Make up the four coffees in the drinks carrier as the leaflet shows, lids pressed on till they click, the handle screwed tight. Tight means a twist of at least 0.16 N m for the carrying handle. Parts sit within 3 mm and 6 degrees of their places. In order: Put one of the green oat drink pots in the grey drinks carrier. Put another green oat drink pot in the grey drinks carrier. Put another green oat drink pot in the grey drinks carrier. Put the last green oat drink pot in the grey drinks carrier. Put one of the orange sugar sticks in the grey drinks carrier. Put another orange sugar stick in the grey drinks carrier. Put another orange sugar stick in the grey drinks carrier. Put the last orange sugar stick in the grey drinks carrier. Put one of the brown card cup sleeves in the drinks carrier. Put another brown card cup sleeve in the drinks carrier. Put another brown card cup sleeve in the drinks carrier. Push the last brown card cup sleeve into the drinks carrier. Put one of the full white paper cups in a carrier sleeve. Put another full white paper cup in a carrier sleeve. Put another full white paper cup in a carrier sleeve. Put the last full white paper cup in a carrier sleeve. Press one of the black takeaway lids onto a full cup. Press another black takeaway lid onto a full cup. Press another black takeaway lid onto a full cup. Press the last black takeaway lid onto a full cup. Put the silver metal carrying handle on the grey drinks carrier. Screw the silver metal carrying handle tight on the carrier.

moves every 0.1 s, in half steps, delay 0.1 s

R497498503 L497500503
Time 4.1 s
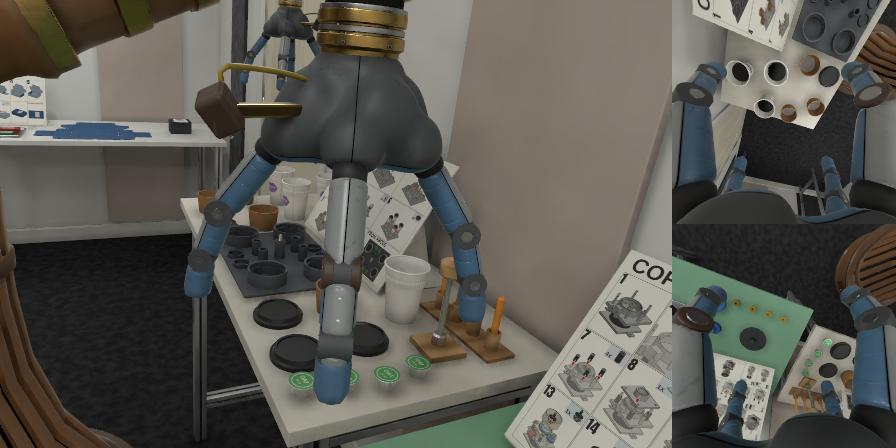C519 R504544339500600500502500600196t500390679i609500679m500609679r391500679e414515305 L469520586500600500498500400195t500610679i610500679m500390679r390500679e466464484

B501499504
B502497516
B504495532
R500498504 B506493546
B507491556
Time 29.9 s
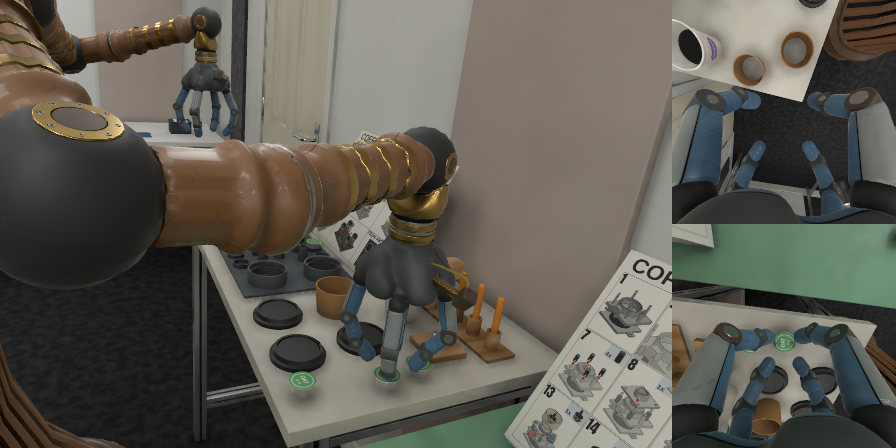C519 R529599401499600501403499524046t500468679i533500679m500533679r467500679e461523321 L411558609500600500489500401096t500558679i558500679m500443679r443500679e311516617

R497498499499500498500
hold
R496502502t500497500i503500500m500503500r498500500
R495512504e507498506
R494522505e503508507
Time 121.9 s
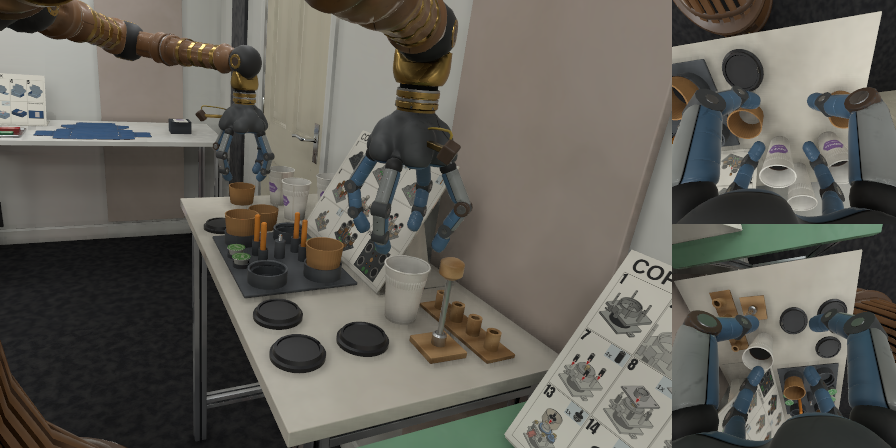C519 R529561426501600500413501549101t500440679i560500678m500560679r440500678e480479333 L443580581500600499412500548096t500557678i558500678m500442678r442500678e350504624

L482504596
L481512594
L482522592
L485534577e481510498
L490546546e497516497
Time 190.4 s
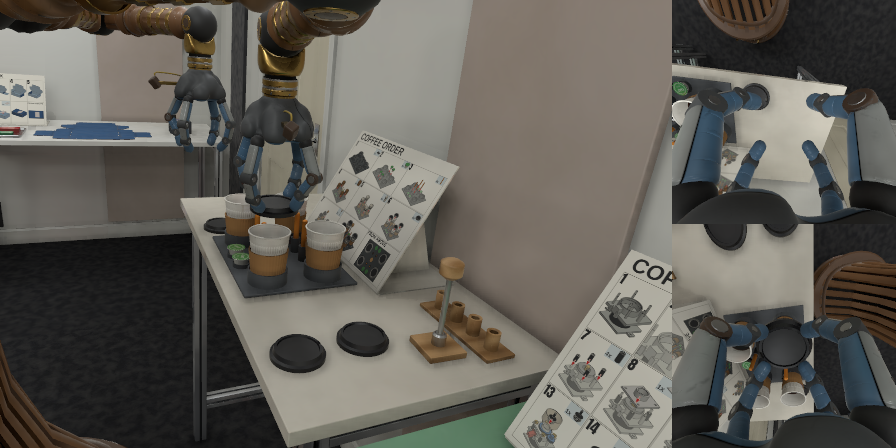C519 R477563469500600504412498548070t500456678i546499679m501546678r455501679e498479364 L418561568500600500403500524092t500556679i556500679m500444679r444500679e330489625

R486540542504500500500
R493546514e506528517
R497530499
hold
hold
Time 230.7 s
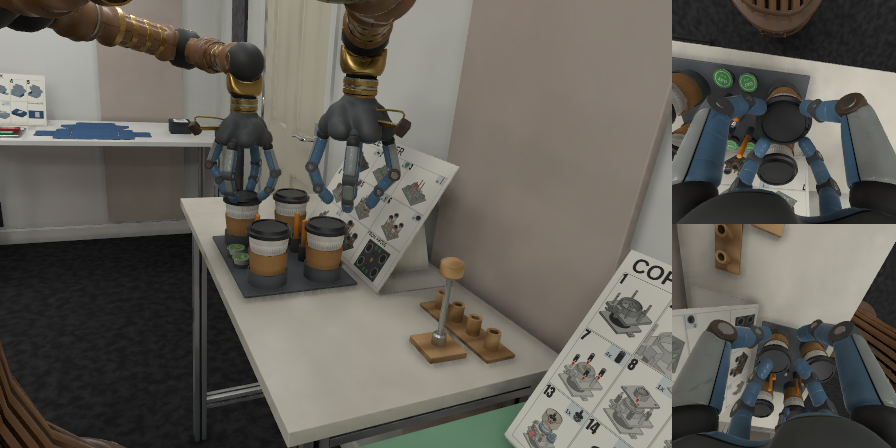C519 R512561467500600500401500511057t500462679i539500679m500538679r461500679e497475364 L453578525501600500403501523070t500543678i545499679m499454679r454501679e394506611

L497496499
L497492499
hold
L496494500
hold
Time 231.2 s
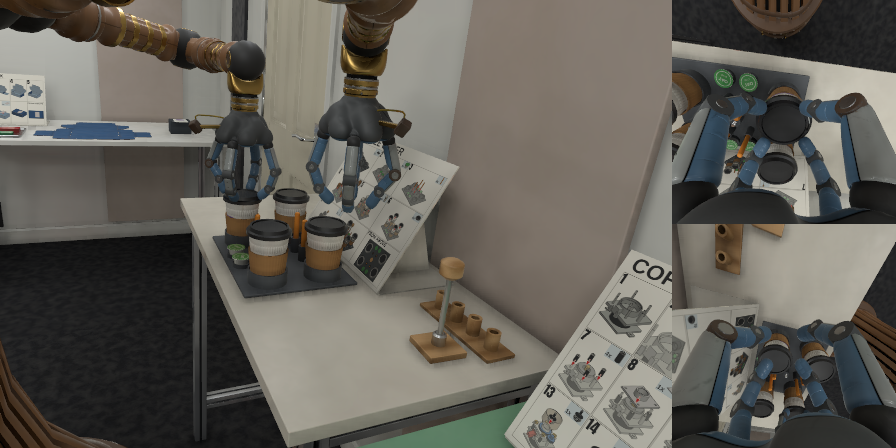C519 R512561467500600500401500511057t500462679i539500679m500538679r461500679e497475364 L453578525500600500403500523070t500543678i545499679m499454679r454501679e395505611

hold
L497500499
L497502499t500492497i485501494m501516494r516499494
L497502499t500503499i499501498m501502498r502499498
L497502499t500511501i509501500m501492500r491499500
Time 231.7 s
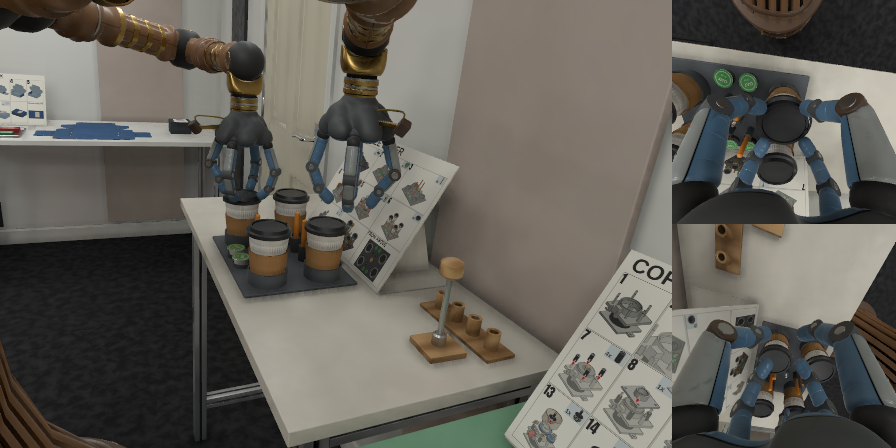C519 R512561467500600500401500511057t500462679i539500679m500538679r461500679e497475364 L453578526500600500403500523070t500544678i546499679m499454679r454501679e394505612

Lt500512501i511501500m501489500r489499500
Li510500501m500489501
Lt500503500i504500500m500495500r496500500
Li501500500m500499500
hold
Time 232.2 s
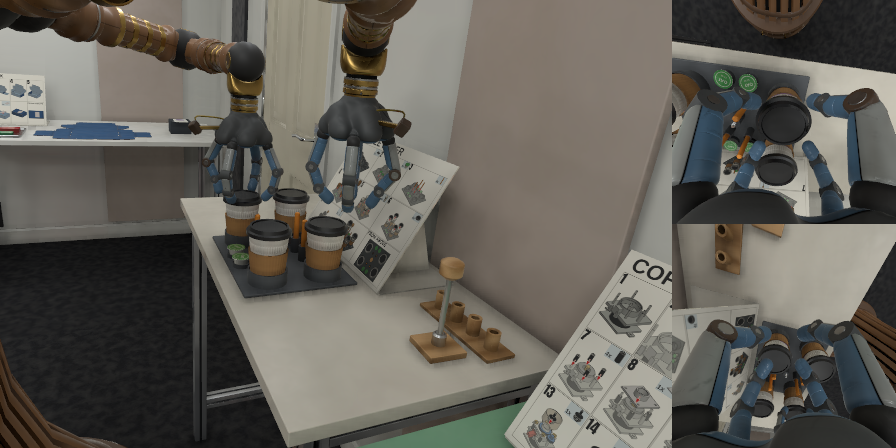C519 R512561467500600500401500511057t500462679i539500679m500538679r461500679e497475364 L453578525500600500403500523093t500556679i556500678m500443679r444500679e394506612

hold
L498498501
hold
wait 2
R522494477 L494472505
R548490452e488496468 L487444510e492466510
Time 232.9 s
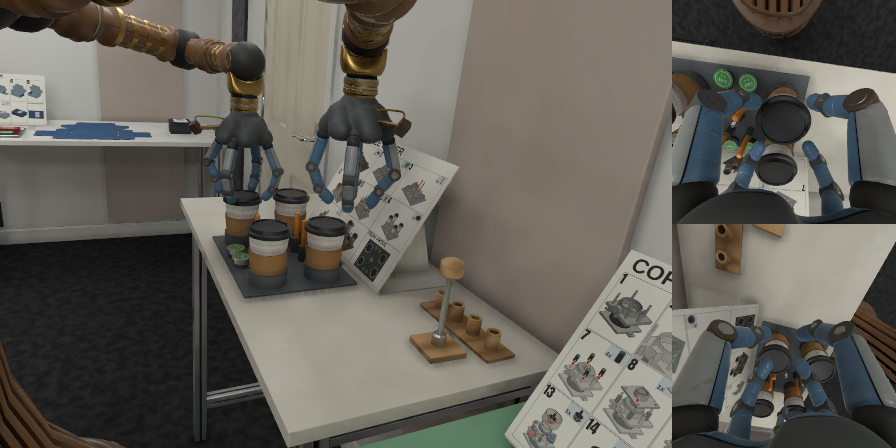C519 R512561467500600500401500511057t500462679i539500679m500538679r461500679e497475364 L453578526500600500403500523093t500556679i556500678m500444679r444500678e394506612

R562486434e483494462 L469438528e464460523
R569486429e483498462 L447448548e433468535
R571484430e484502465 L434464563e410480539
R571484430e485500472 L430476569e398486536
R571486430e487500475 L428482573e389488531
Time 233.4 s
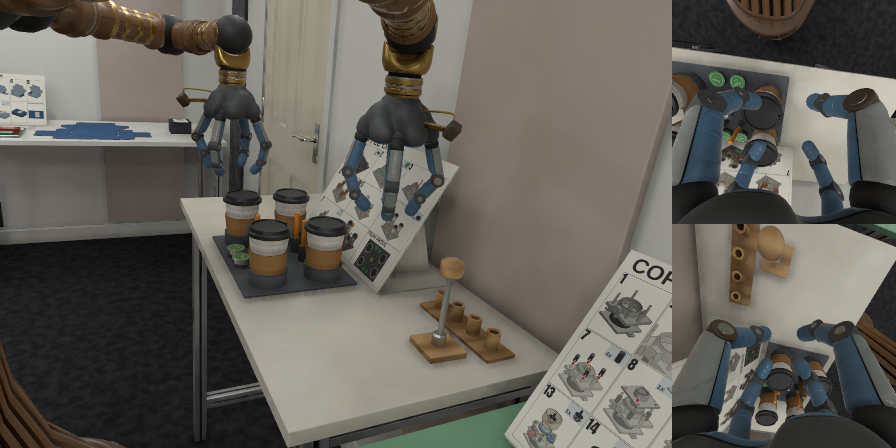C519 R529557450500600501401500510057t500462679i539500679m500538679r461500679e492474353 L443565535501600500403501523093t500556679i556500678m500444679r444500678e380497619

R571490430e492504482 L429484570501502502500e387490527
R570502431e495510489 L436486562e399490515
R567518434e498518490 L448490550e415492512
R545536455e502524499 L469494529
R522544477
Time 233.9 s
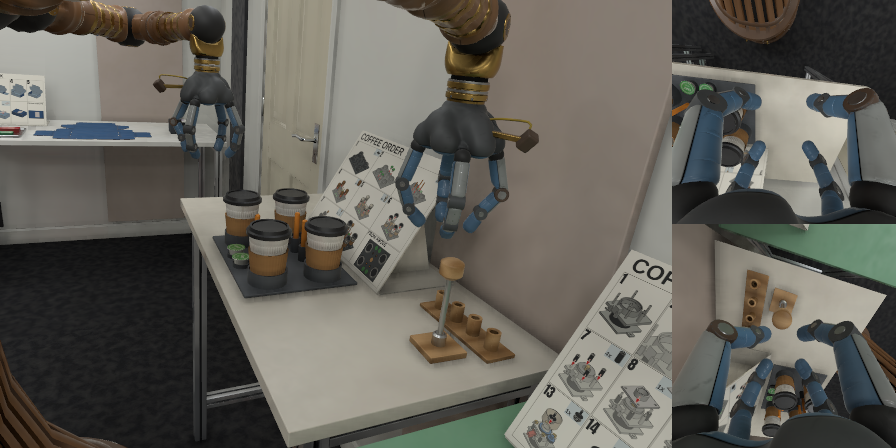C519 R549557431499600501401499511057t500462679i539500679m500538679r461500679e489476346 L425561553501600500403501524093t500556679i556500678m500444679r444500678e349494625

R507530492497500499500
hold
hold
hold
R496498500
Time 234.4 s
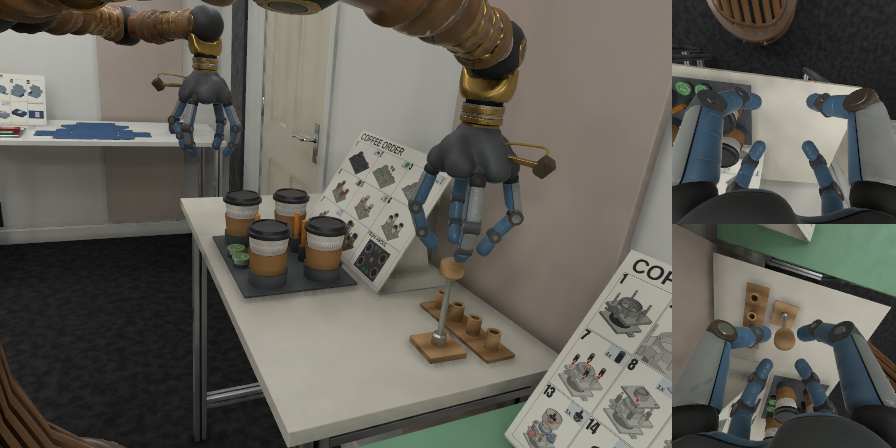C519 R553564428499600500401499511057t500462679i539500679m500538679r461500679e489479346 L424561554500600500403500524093t500556679i556500678m500444679r444500678e348494625

hold
hold
R498500501
hold
hold
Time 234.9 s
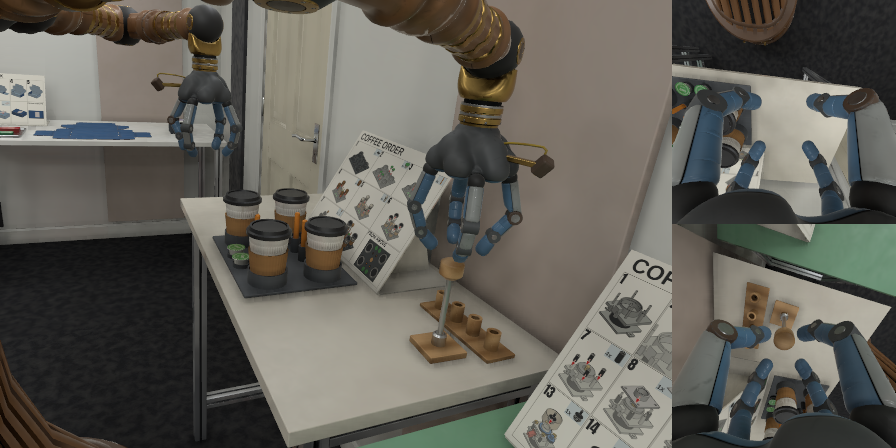C519 R553564428500600500401500511057t500462679i539500679m500538679r461500679e489479346 L424561554500600500403500524093t500556679i556500678m500444679r444500678e348494625

hold
R496508500
R496520500502500499500
R498530501
R498532501
R498528501
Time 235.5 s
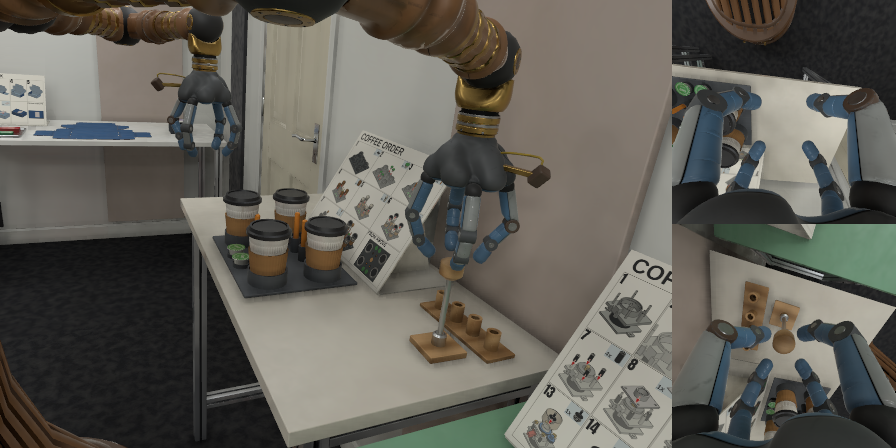C519 R552568428500600500401500511057t500462679i539500679m500538679r461500679e489482346 L424561554500600500403500524093t500556679i556500678m500444679r444500678e348494625

R497520499
R497510499
hold
hold
hold
hold
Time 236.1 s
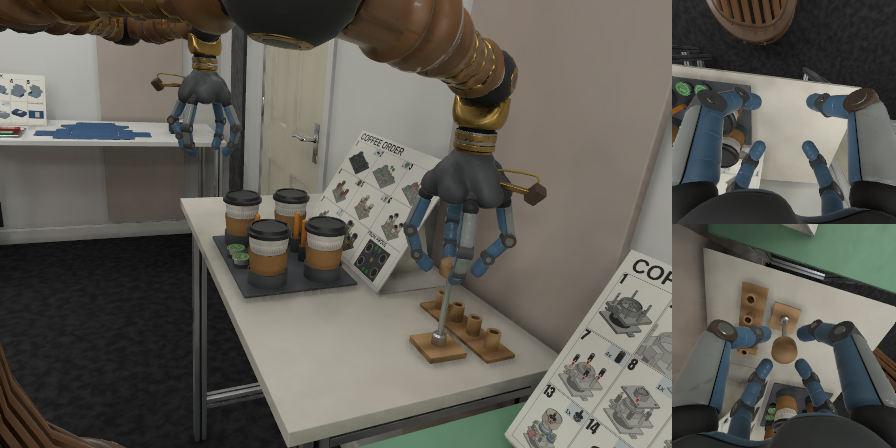C519 R552573429500600500401500511057t500462679i539500679m500538679r461500679e489486346 L424561554500600500403500524093t500556679i556500678m500444679r444500678e348494625

hold
R497496499
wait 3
Rt500505500i494500500m500494500r506500500
Rt500511500i489500500m500489500r511500500
Rt500512500i488500500m500488500r512500500
Rt500503499i494500498m500494498r506500498
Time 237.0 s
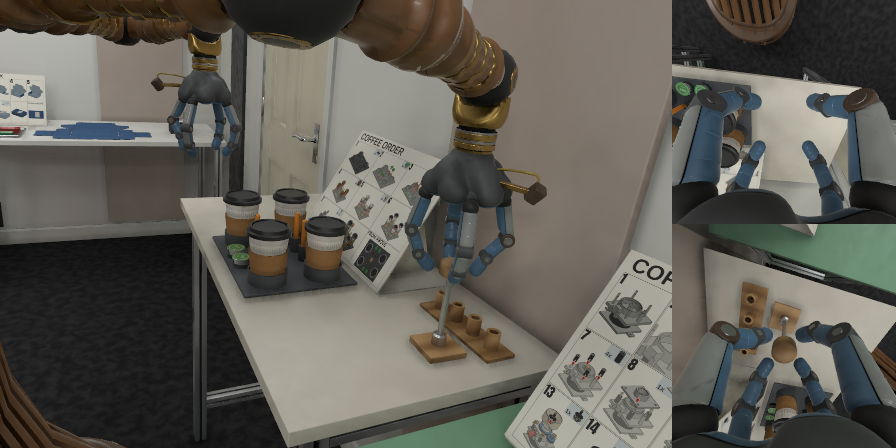C519 R552573428500600500401500511048t500467679i534500679m500534679r466500679e489485346 L424561554500600500403500524093t500556679i556500678m500444679r444500678e348494625

Rt500501500i498500500m500498500r502500500
Rt500502499i497500499m500497499r503500499
Rt500506498i492500497m500493497r507500497
Rt500509496i487500494m500487494r513500494
Rt500510496i485500493m500485493r515500493
hold
R497490499t500510495e502488505
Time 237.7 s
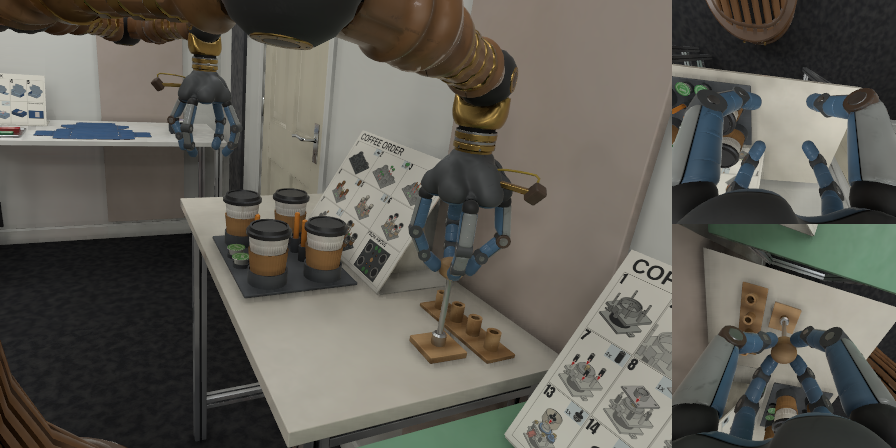C519 R552573428500600500401500511032t500474678i526500678m500525678r475500678e489486346 L424561554500600500403500524093t500556679i556500678m500444679r444500678e348494625

R497476499t500509496m500487494r513500494e502484504
R496456502i487500494m500488494r512500494e502478505
R494440505t500508496i488500494
R484428514500496500500m500489495r511500495
R469418529500492500500t500507496i489500495e504460514
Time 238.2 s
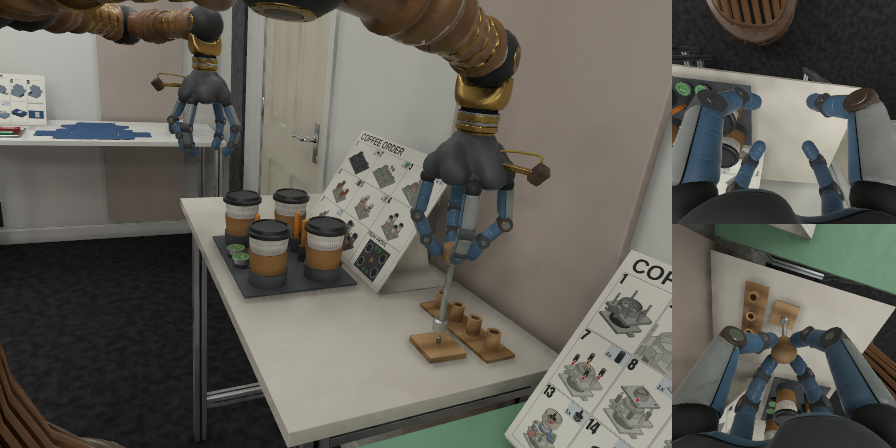C519 R552565429500600500401500511032t500474678i526500678m500525678r475500678e489480346 L424561554500600500403500524093t500556679i556500678m500444679r444500678e348494625

R456420544500492500500r510500495e503452516
R444432556500492500500t500507497m500490495
R436446562498490501500t500508497m500489495r511500495
R432458568499490503500t500509496i488500494m500488494r512500494e516478535
R430466569501492502500e516476539
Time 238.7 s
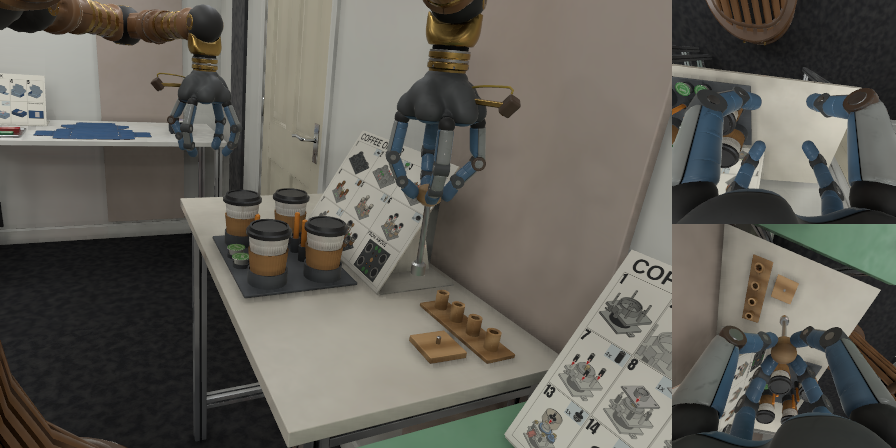C519 R540546442501600500400501502032t500474678i526500678m500525678r474500678e489469349 L424561554500600500403500524093t500556679i556500678m500444679r444500678e348494625

R428470573501492502500t500508496m500489495r511500495e518480544
R428476573501492502500i489500495e520486548
R428480573501490502500t500507496m501490495r510500495e521490552
R425486572501490502500i490500495e521492556
R426486573500492500500t500507497e521490561
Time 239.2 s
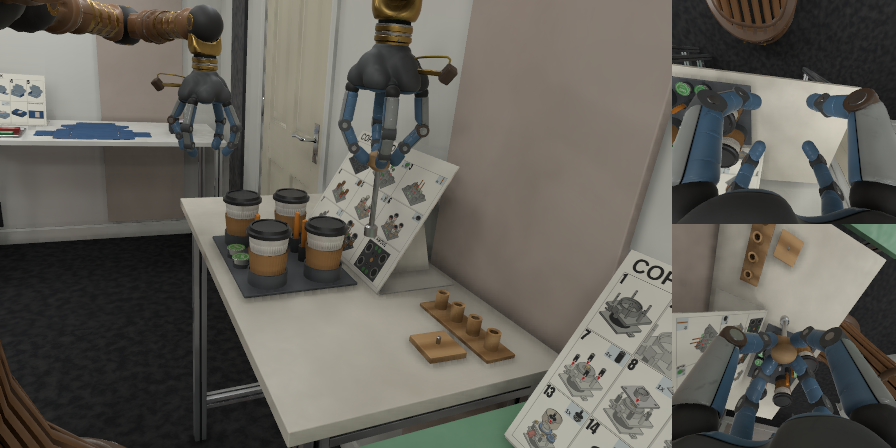C519 R520539462500600500400500494032t500474678i526500678m500526678r474500678e494463360 L424561554500600500403500524093t500556679i556500678m500444679r444500678e348494625

R428488573500492500500t500508497i489500495m500489495r511500495e521494561
R426488573501492502500t500509496i487500494m500488494r512500494e521496570
R425492572501492502500i488500494e519496570
R425496572501490502500t500508496m500489495r511500495e517498571
R428502573503490501500i489500495r510500495e515502577
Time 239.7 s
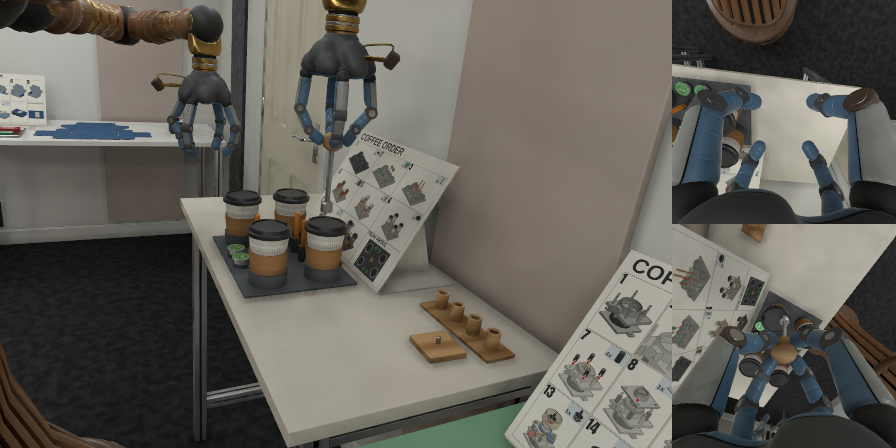C519 R500536482500600500401500486032t500474678i526500678m500525678r475500678e499460378 L424561554500600500403500524093t500556679i556500678m500444679r444500678e348494625

R428510573502492499500m500490495e514506579
R430520569500492500500t500507496e512512585
R431534565501490502500m500490496r510500496e510522585
R442550555503490501500e509532573
R458566539502492499500t500508497m500489495r511500495e509542558
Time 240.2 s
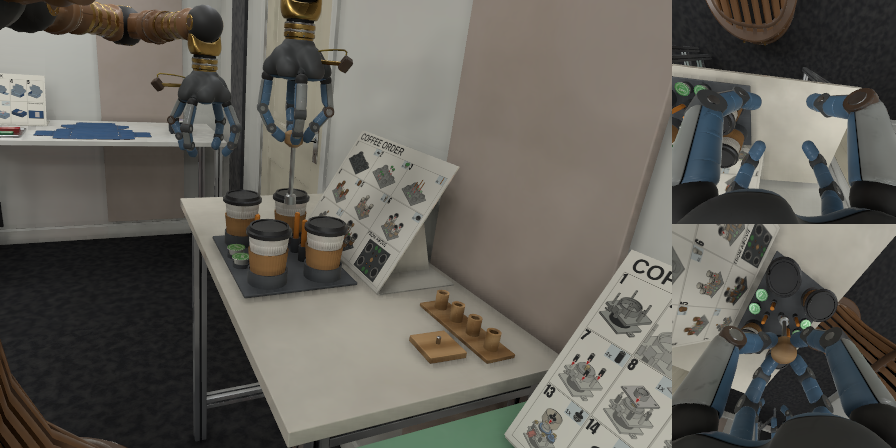C519 R480541502500600499403500477032t500474678i526500678m500526678r474500678e502461401 L424561555500600500403500524093t500556679i556500678m500444679r444500678e348494625

R474568521503494501500t500508496i488499494m500488494r512500494e507540534
R487554506503496501500
R497532497t500508496i489499495m500489495r511500495
R498512496i489500495
hold
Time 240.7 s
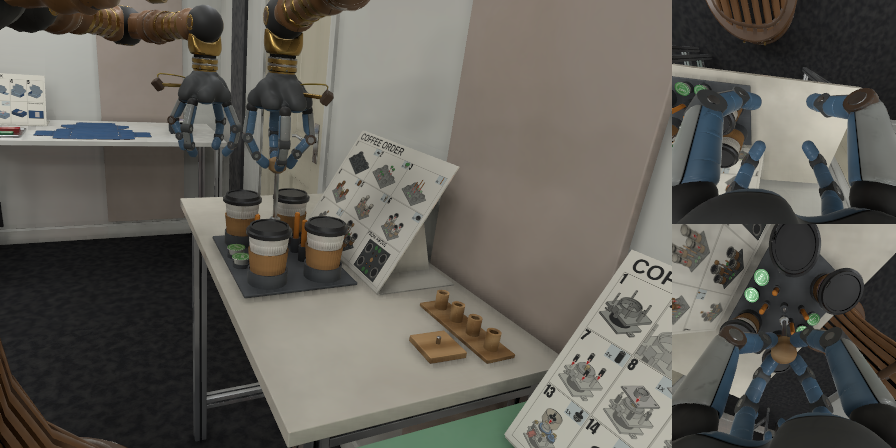C519 R474557509500600500404500473032t500474678i526500678m500525678r474500678e503470410 L424561554500600500403500524093t500556679i556500678m500444679r444500678e348494625

hold
hold
R500498496
R501498493
hold
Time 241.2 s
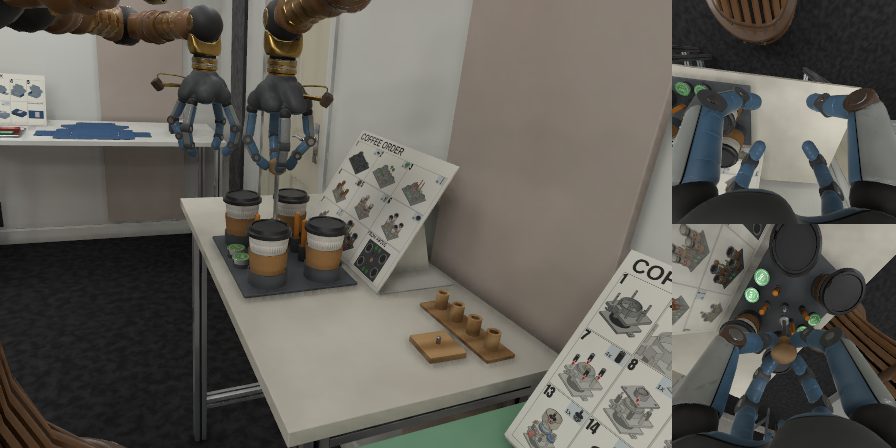C519 R474557509500600500404500473032t500474678i526500678m500526678r474500678e503470410 L424561555500600500403500524093t500556679i556500678m500444679r444500678e348494625

hold
hold
R511506491
R521512484
R517510484
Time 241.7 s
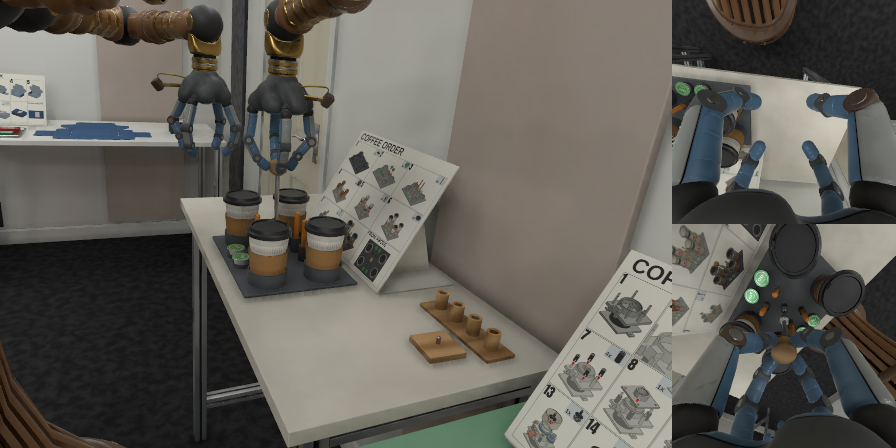C519 R475558508500600500404500472032t500474678i526500678m500526678r474500678e504470409 L424561555500600500403500524093t500556679i556500678m500444679r444500678e348494625

R507508490
R501508497
R497508499
R497508499
R498508496
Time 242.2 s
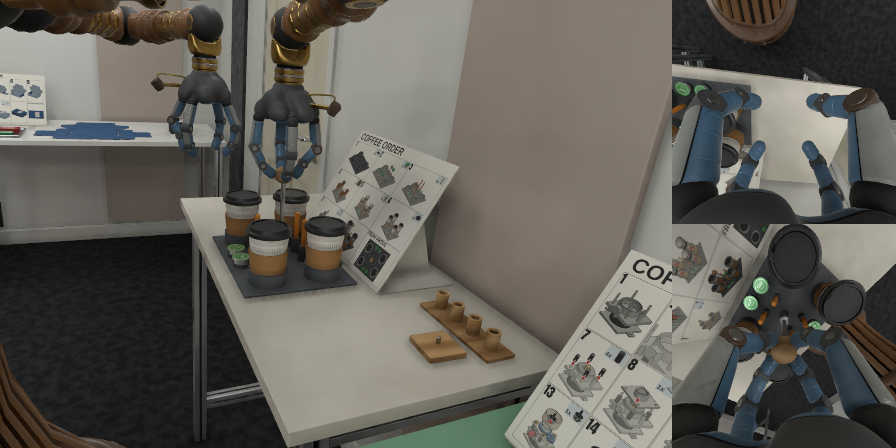C519 R477561506500600500404500473032t500474678i526500678m500526678r474500678e504473407 L424561555500600500403500524093t500556679i556500678m500444679r444500678e348494625

hold
R498500496
hold
hold
R498504496
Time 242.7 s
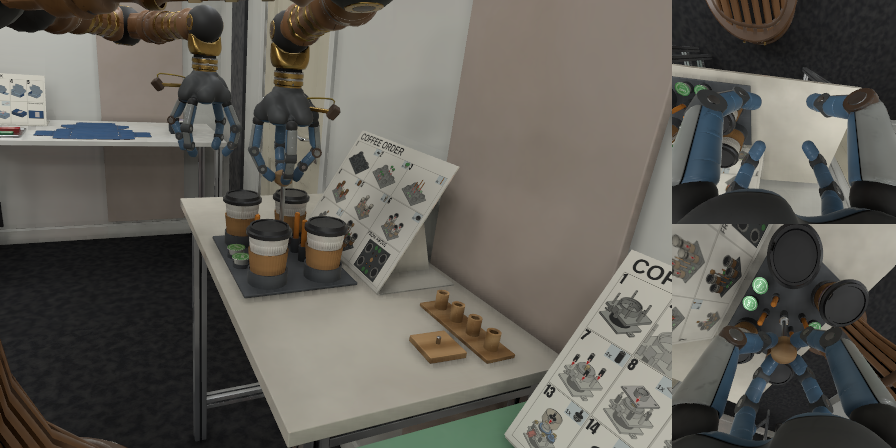C519 R477562506500600500404500473032t500474678i526500678m500526678r474500678e504474407 L424561554500600500403500524093t500556679i556500678m500444679r444500678e348494625

R498508496500506500500
R498506496500540500500e499498507
R498506496500576500500
R498506496500592500500e500498504
R498506496500596500500
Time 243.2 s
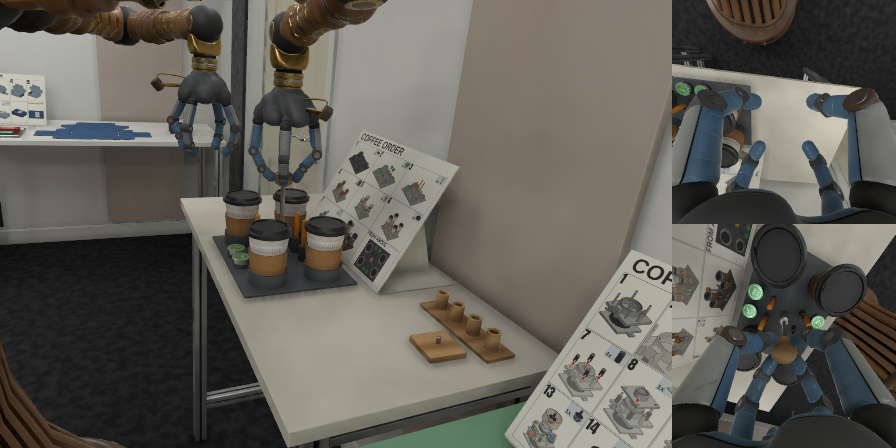C519 R478563506501600501400501502032t500474678i526500678m500525678r475500678e504473407 L424561554500600500403500524093t500556679i556500678m500444679r444500678e348494625

R498506496501596502500e499494503
R498506496501596502500m499489495r511499495
R498506496500596500500
R498506496500596500500e500498504
R498506496501596502500
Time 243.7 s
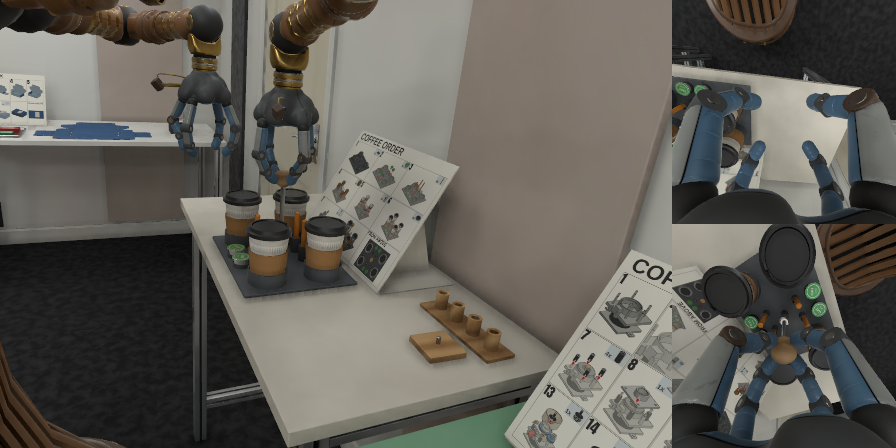C519 R478563506501600500441500580031t500474678i526500678m500525678r475500678e504471407 L424561555500600500403500524093t500556679i556500678m500444679r444500678e348494625

R498506496501596502500e499496507
R498506496501596502500
R498506496501596502500e499494503
R498504496501596502500
R498506496500596500500e499496507
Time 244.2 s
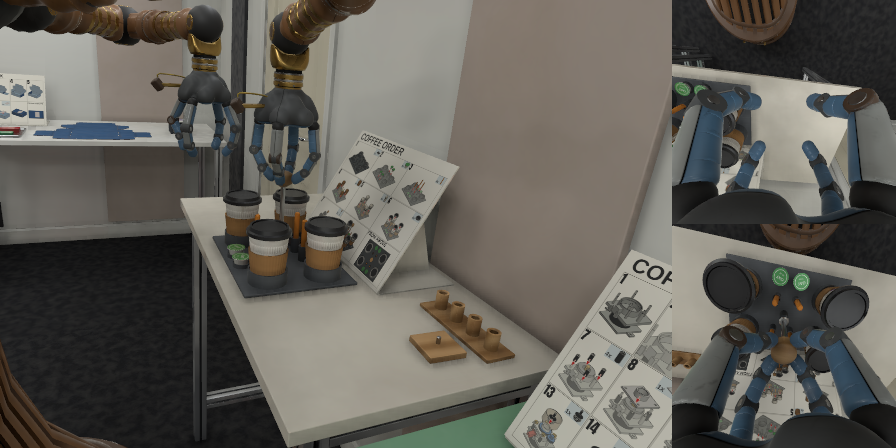C519 R478563506500600500528500596031t500474678i526500678m500525678r475500678e503468408 L424561555500600500403500524093t500556679i556500678m500444679r444500678e348494625

R498506496500596500500
R498504496501596502500e499494503
R498504495501596502500
R498506496500594500500e499492503
R498506496502594499500
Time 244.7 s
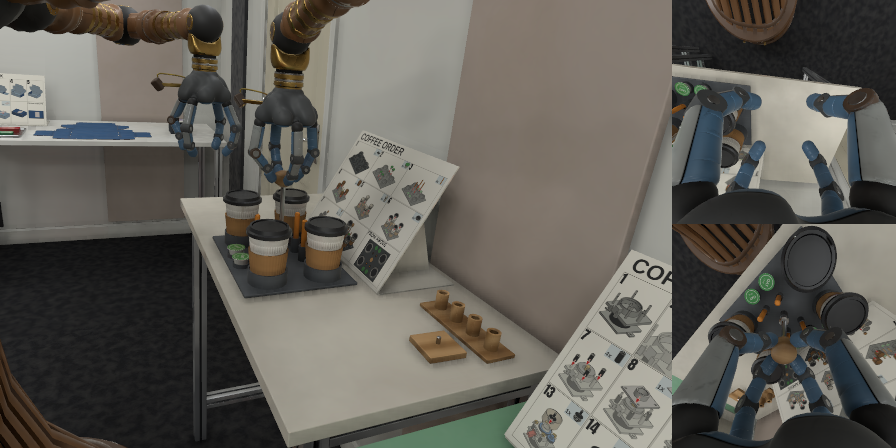C519 R478563506500600500593500536032t500474678i526500678m500525678r475500678e503465409 L424561555500600500403500524093t500556679i556500678m500444679r444500678e348494625

R498504496502596499500e498494505
R498504496501596502500e497488503
R498506496501596502500
R498504496500592500500e498492505
R498504496500560500500
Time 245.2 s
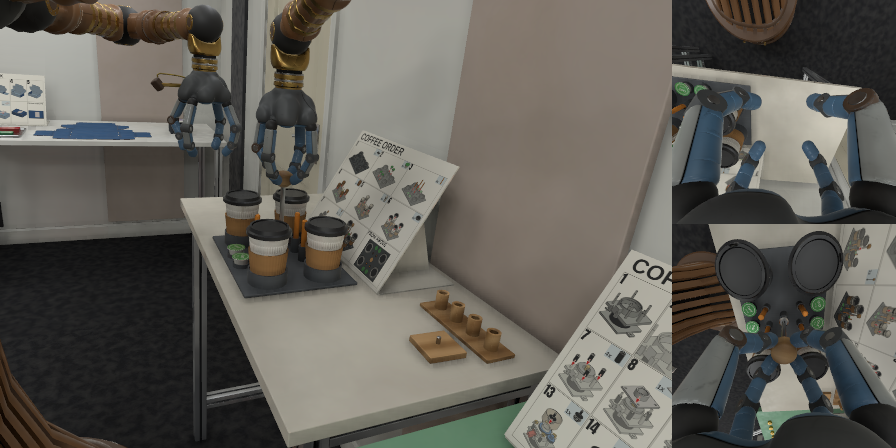C519 R478563506500600500586500449031t500475678i526500678m500526678r475500678e502461410 L424561555500600500403500524093t500556679i556500678m500444679r444500678e348494625

hold
Rm498488495r511498495
hold
R498506496t500507497i491500496m499491496r509498496
Rt500503499i496500499m500496499r504500499
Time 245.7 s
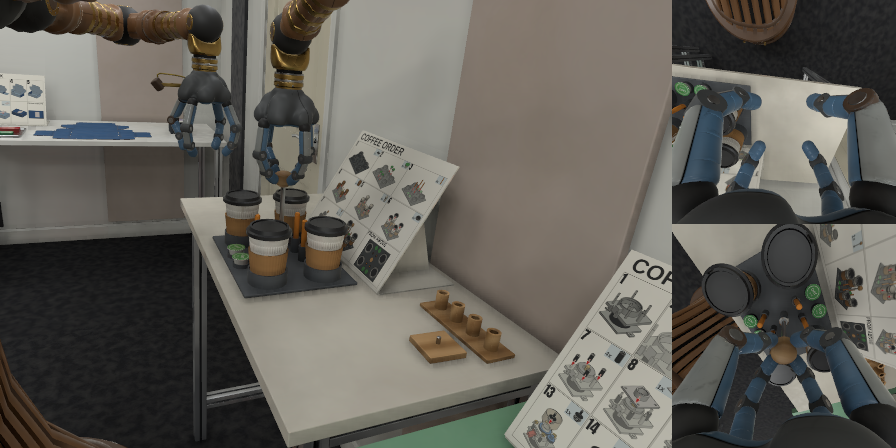C519 R478563506500600500570500428032t500474678i526500678m500525678r475500678e501460410 L424561555500600500403500524093t500556679i556500678m500444679r444500678e348494625

Rt500499500i501500500m500501500r500501500
Rt500499500i501500500m500501500r499500500
Rt500498500i502500500m500502500r498500500
Rt500498500i502500500m500502500r498500500
Rt500497500i503500500m500503500r497500500
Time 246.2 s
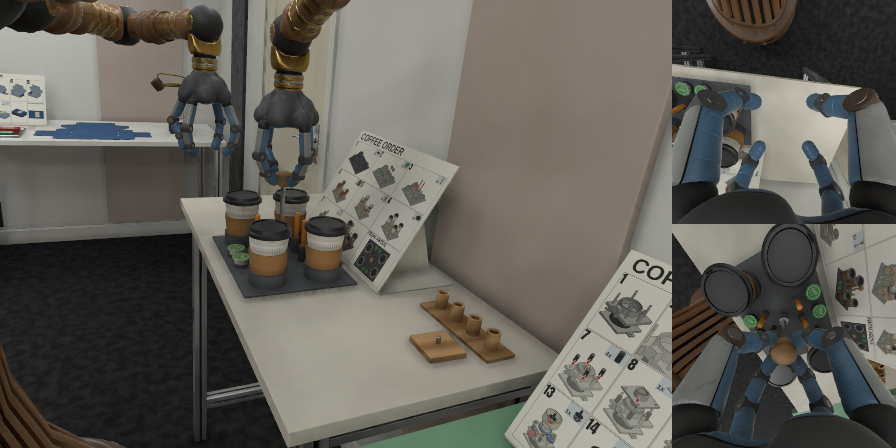C519 R478564506500600500570500428036t500472678i528500678m500527678r473500678e501460410 L424561555500600500403500524093t500556679i556500678m500444679r444500678e348494625

hold
Rt500498500i503500500m500503500r497500500
Rt500498500
R498498496502496499500m500502500r498500500
R498498496502464499500
